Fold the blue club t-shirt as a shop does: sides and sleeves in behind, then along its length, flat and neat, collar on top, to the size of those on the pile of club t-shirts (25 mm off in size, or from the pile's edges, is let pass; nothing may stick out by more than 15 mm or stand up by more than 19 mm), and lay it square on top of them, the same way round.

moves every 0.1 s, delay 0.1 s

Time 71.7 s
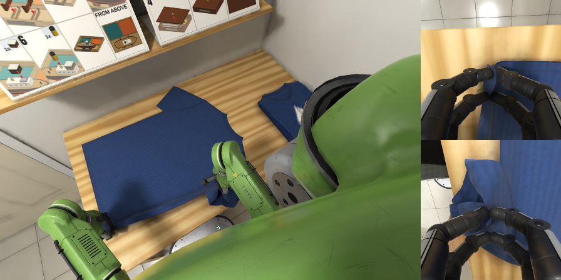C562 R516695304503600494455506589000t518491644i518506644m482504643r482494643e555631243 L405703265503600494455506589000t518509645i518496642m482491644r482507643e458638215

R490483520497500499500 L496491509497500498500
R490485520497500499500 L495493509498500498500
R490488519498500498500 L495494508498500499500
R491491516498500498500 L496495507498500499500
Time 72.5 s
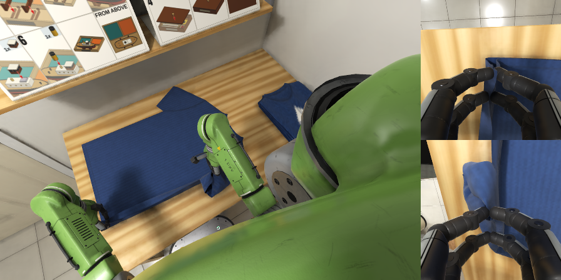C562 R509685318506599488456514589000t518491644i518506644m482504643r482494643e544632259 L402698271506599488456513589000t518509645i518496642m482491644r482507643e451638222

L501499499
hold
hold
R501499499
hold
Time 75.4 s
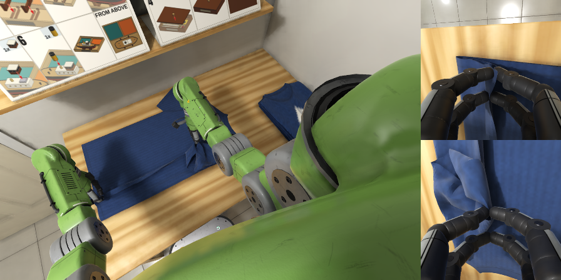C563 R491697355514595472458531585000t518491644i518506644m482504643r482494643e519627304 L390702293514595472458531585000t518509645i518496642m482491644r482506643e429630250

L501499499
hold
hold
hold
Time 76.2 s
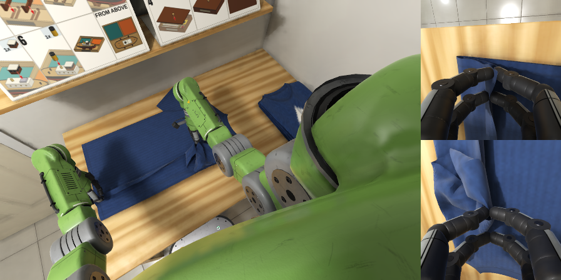C563 R491697355514595473457530585000t518491644i518506644m482504643r482494643e519627305 L390702293514595473457531585000t518509645i518496642m482491644r482507643e429630250

R499516504 L499511502
R499514504 L500509502
R499512502 L500507501
R500508500 L500505500
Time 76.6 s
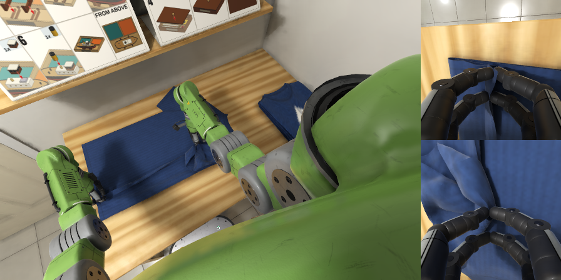C563 R490703357514595472458531585000t518491644i518506644m482504643r482494643e518627307 L389706294514595472458531585000t518509645i518496642m482491644r482506643e428630252

R500505499 L500502500
R500503499 L501502499
R500501500
R501500500
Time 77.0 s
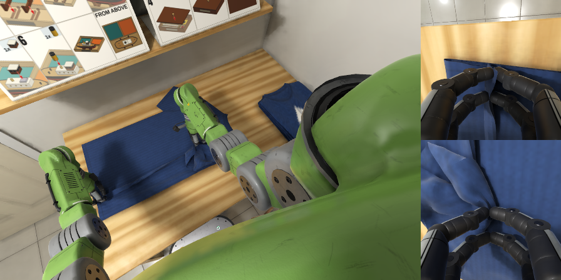C563 R490707357514595473457531585000t518491644i518506644m482504643r482494643e517627308 L389708295514595472458531585000t518509645i518496642m482491644r482506643e427630253

hold
hold
hold
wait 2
L501499499
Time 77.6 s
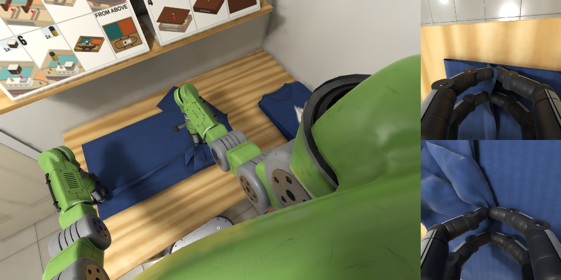C563 R490707357514595473457530585000t518491644i518506644m482504643r482494643e517627308 L389708295514595472458531585000t518509645i518496642m482491644r482506643e427630252

R501499499
L501499499
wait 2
Rt500522488i500471481m500474483r500528482 L501499499t500478488i500525485m500531481r500471483
R500498499t500512495i500484492m500486494r500516493 Lt500488494i500513494m500519491r500484492
Rt500496501i500505501m500507502r500495501 L500498499t500504500i500493503m500498500r500504501
R500498500t500491502i500512502m500514503r500488503 Lt500509502i500486505m500491502r500511503
Rt500490502i500512502 L500498500t501509501i500483504m500489502r500513503
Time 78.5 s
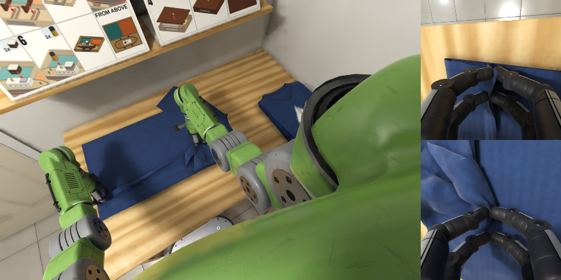C563 R490706357514595473457530585000t518491645i518507645m482505644r482493644e517627308 L389708295514595472458531585000t518511645i518496642m482491645r482507644e427630252

R501498500t500488501i500514502m500514502r500487502 L501498500t501511501i500484502m500486502r500515502
R500497500t500496500i500505501m500506501r500494501 L500496501t500504501i500493501m500494501r500507501
R500495501t500494500i500507500m500508500r500492500 L500495501t500507500i500493500m500492500r500508500
R500493501501500501500i500504500m500504500r500495500 L499493501501500500500i500495500
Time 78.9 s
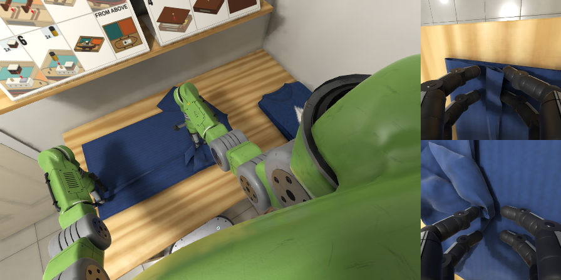C563 R490706358514595473457531585026t518478646i518521647m482520646r482480647e517627309 L389707295514595472457531585028t519522647i518478646m482478647r482522647e427630252

R500491499504500502500t500493500i500507500m500507500r500493500 L499492501503500501500
R501489497506500502500t500496500i500504500m500504500r500496500 L498490502504500502500
R502488496506500503500t500495500i500506500m500506500r500495500 L498488502504500503500
R501487496506500503500r500496500 L497487502504500503500
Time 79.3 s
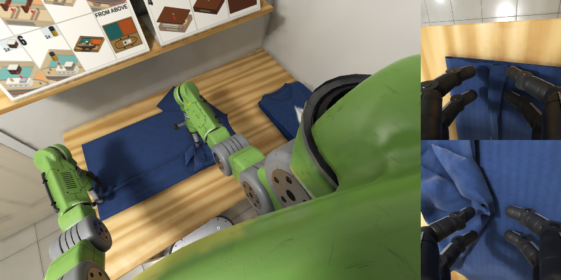C563 R490702358512597478457525587038t518472647i518527647m482527646r482473647e519629304 L389704296512596476457527586038t519527646i518473647m482473646r482527646e428631251

R501486496506500503500t500496500i500505500m500505500r500495500 L497487503505500502500
R502484495506500503500t500496500i500504500m500504500r500495500 L496486505505500502500
R502483494505500503500m500504500 L495485505504500502500
R502482493505500503500t500496500i500504500m500504500r500496500 L494483506504500502500
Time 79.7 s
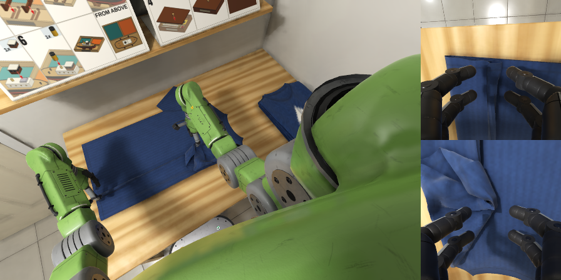C563 R490696357507599487456514589048t518468647i518532647m482532646r482468647e523631297 L387698298509598483456519588038t519527646i518473647m482473646r482527646e429631249

R502480493506500503500 L494482506504500502500
R502478492506500503500t500496500i500504500m500504500r500496500 L494480506504500502500
R503477490506500503500i500503500 L493479507505500502500
R502482491504500502500 L495483505504500502500
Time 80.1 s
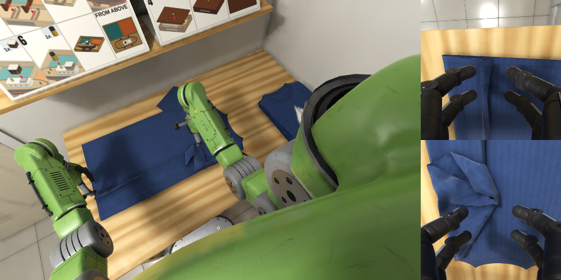C563 R490687354502600496455504589056t518464647i518536647m482536646r482464647e527633289 L384691301506599489456512589038t519527646i518473647m482473646r482527646e429630248

R501491496 L498492502
hold
hold
hold
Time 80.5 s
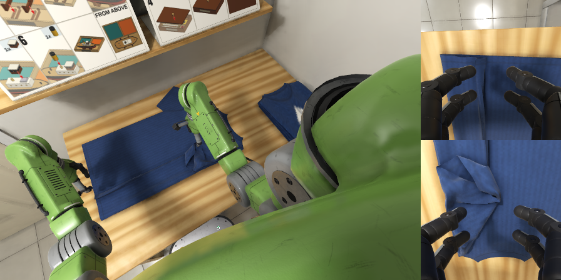C562 R490683352500600500455500589059t518462647i518538647m482538646r482462647e528633287 L382686303504600492456509589038t519527646i518473647m482473646r482527646e429630249

hold
R501504491t500502500i500498500m500498500r500502500
R500509483t500505499i500493499m500493499r500507499
R499512481t500502500i500498500m500498500r500502500
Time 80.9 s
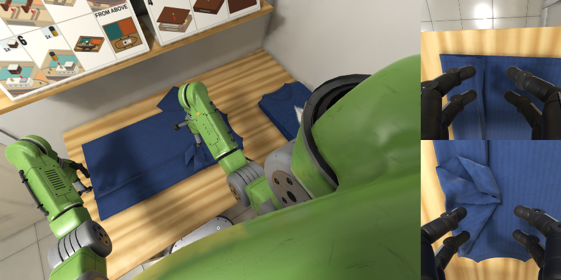C563 R490683351500600500455500590059t518462647i518537647m482538646r482462647e529633285 L382687303504600492456509589038t519527646i518473647m482473646r482527646e429630248

R499512481t500505499i500494499m500494499r500506499
R499512481t500512498i500483497m500483497r500517497
R499512481t500504500i500497500m500496500r500504500
R499511482t500503500i500495500m500495500r500505500
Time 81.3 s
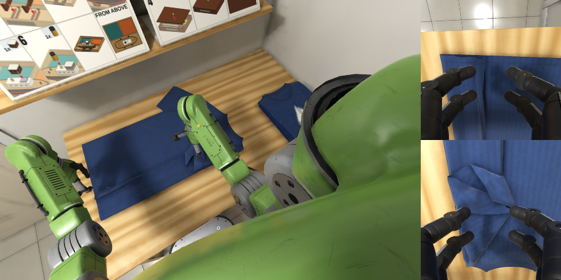C562 R489689343500600500455500590042t518470645i518529645m482529645r482471645e532636279 L382686303504600492456509589038t519527646i518473647m482473646r482527646e429630249

R500511482t500499502i500504502m500504502r500496502
R499512481t500500501
R499512481t500501501i500500501m500500501r500500501
R499511482t500502499i500496499m500497499r500504499
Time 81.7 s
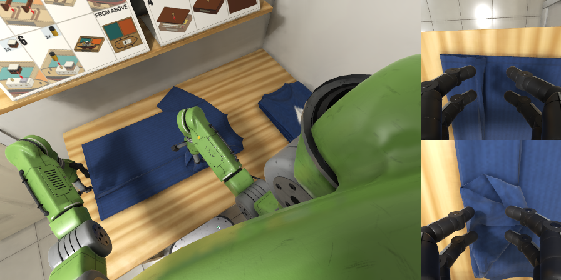C563 R489694335500600500455500590039t518472647i518527646m482527646r482473647e535637274 L382686303504600492456509589038t519527646i518473647m482473646r482527646e429630249

R500510483t500506499i500490498m500491498r500510498e508498490
R500507489t500501500i500500501m500500501r500499500 Le499500501
R500502496i500503501m500502501r500497501
Rm500504501
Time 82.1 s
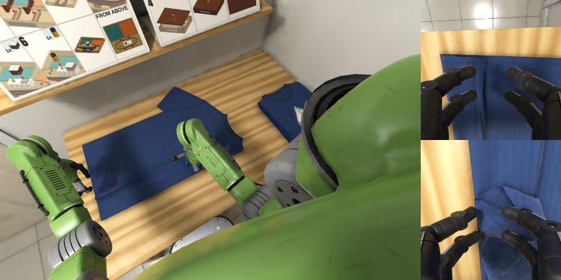C562 R488699329500600500455500590029t518476646i518521646m482522646r482479646e538638270 L382687303504600492456509589038t519527646i518473647m482473646r482527646e429630249

hold
hold
R502504498
R502508497
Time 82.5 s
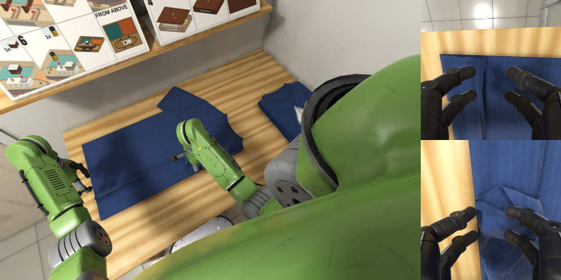C563 R488699329500600500455500589035t518474646i518526647m482526647r482474647e538638270 L382687303504600492456509589038t519527646i518473647m482473646r482527646e429630249

R502510497
R501509497 L501499499
R502510496
R502510496
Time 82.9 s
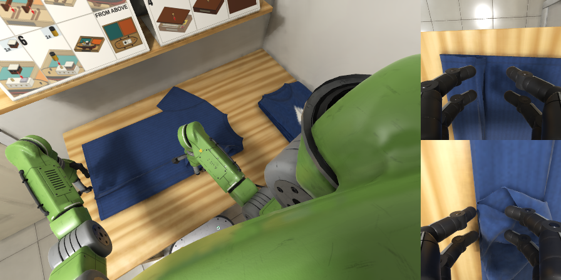C562 R488702328500600500455500590035t518474646i518526647m482526647r482474647e538639269 L382687303504600492456509589038t519527646i518473647m482473646r482527646e429630249

R502509497
R502508497t500502500i500497500m500497500r500502500
R501505498t500504499i500494498m500494498r500506498
R500502500t500502500i500498500m500498500r500502500
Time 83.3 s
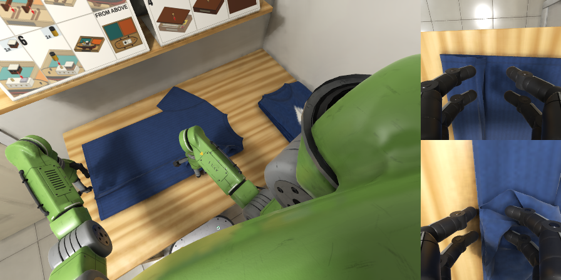C562 R489707326500600500455500589035t518475646i518526647m482526647r482475647e539639268 L382687303504600492456509589038t519527646i518473647m482473646r482527646e429630249

Rt500502499i500496499m500496499r500504499
R500499500t500509497i500486496m500486496r500514496
R500499500t500504501i500496501m500497501r500503501
R500499501i500498502m500499502r500502502
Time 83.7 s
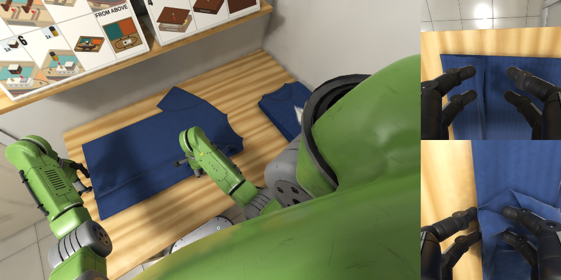C562 R489708327500600500455500589023t518480645i518518645m482519645r482481645e539639268 L382687303504600492456509589038t519527646i518473647m482473646r482527646e429630249

Rt500500502i500501502m500501502r500499502
R500500500t500506498i500491497m500492497r500508497
R500500500t500518493i500475489m500475489r500525489
Rt500526487i500464479m500465480r500535479
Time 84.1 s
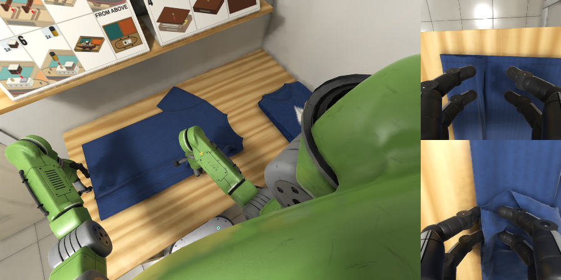C562 R488707327500600500455500589015t518483646i518514646m482515646r482485646e539639269 L382687303504600492456509589038t519527646i518473647m482473646r482527646e429630249

R501500501t500523488i500469480m500469481r500532480
R500500501
hold
Rt500522487i500469480m500469480
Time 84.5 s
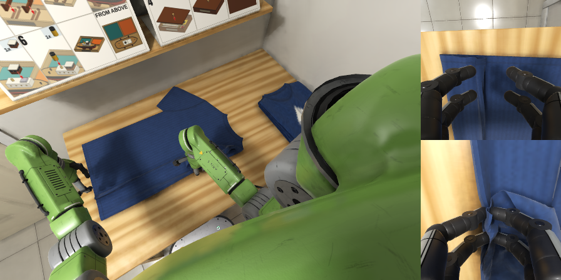C562 R488708328500600500455500589000t518491644i518506643m482508643r482493643e538639269 L382687303504600492456509589038t519527646i518473647m482473646r482527646e429630249

Rm500468480
hold
Rr500532480
hold
Rr500532479
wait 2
R501496500
R501493500
R501492500
